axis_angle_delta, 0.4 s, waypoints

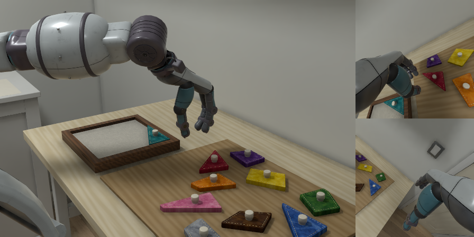R 594 -429 289, 0 0 -100, 99 -17 0, 119, tips 21 -13 152, 30 130 154, 6 130 155. L 839 91 92, 0 0 -100, -98 20 0, 34, tips 22 -31 153, 34 -85 155, 9 -85 154. Base. Camera 60 -452 476, 74 57 -36, 60 -80 -1

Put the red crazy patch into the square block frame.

right position: 0.0 0.0 0.0; rotation: 0.64 -0.72 0.28 0.1; thumb: 0.0 0.0 0.0
left position: -0.7 -6.4 -2.1; rotation: 0.26 -0.21 0.94 1.4; gripper: 3.4; thumb: 0.0 0.0 0.0; middle: 0.0 -0.1 0.0
base: 0.0 0.0 0.0
